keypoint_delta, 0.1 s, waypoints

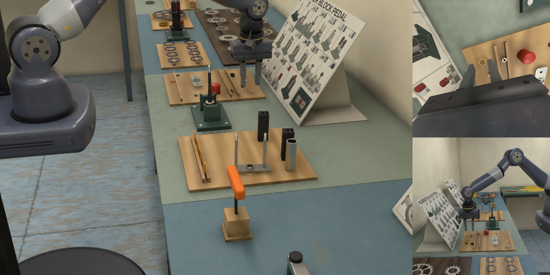R 120 563 1397, 0 100 0, -99 0 -16, 31. Base. Camera 1456, -1 47 88, 100 2 0

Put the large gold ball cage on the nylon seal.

R500502500500500501500500499 B500500499
